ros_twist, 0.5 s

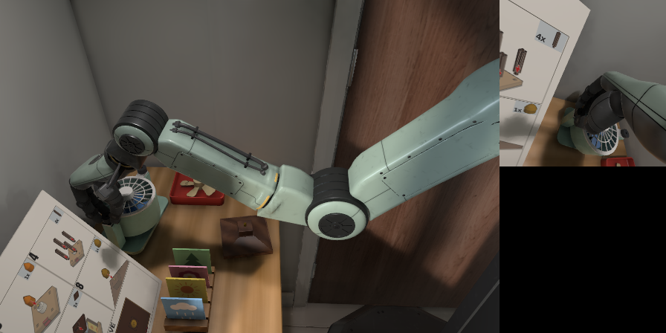R 778 -83 864, 0 1 -100, 94 -35 0, 14, tips 19 39 148, 31 71 151, 8 72 149, -13 50 71. Base. Camera 466 412 1426, 3 -76 -65, -100 -4 0

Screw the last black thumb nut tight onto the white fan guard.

twist: {linear: {x: 0.000, y: 0.001, z: 0.000}, angular: {x: 0.00, y: 0.00, z: -0.66}}
gripper: {position: 0.000}
thumb: {thumb_x: 0.000, thumb_y: 0.000, thumb_z: 0.000}
index: {index_x: 0.000, index_y: 0.000, index_z: 0.000}
middle: {middle_x: 0.000, middle_y: 0.000, middle_z: 0.000}
ring: {ring_x: 0.000, ring_y: 0.000, ring_z: 0.000}
cmd_vel: {linear: {x: 0.000, y: 0.000}, angular: {z: 0.000}}
